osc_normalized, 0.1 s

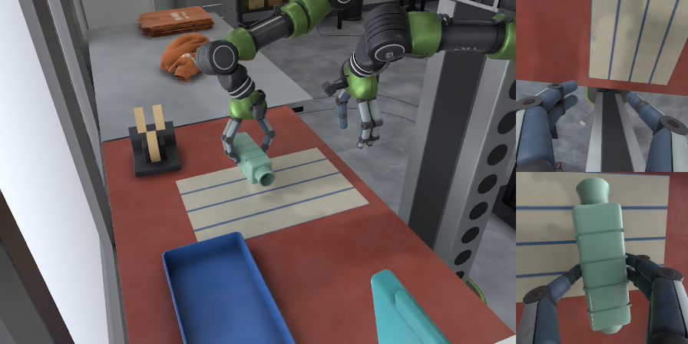R 485 -50 89, 12 26 -96, 99 3 14, 51, tips 0 -33 145, 12 35 146, -12 35 146. L 291 89 176, 0 2 -100, -1 -100 -2, 70, tips 0 44 145, 12 -43 146, -12 -43 146. Base. Camera 752 764 635, -27 -77 -57, -93 36 -4

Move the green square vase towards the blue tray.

[0.009, 0.056, -0.027, -0.001, 0.000, -0.026, 0.43, 0.000, 0.000, 0.000, 0.000, 0.000, 0.000, 0.000, 0.000, 0.000, 0.000, 0.000, 0.000, 0.000, 0.000, 0.000, -0.11, 0.000, 0.000, 0.000, 0.000, 0.000, 0.000, 0.000, 0.000, 0.000, 0.000, 0.000, 0.000]
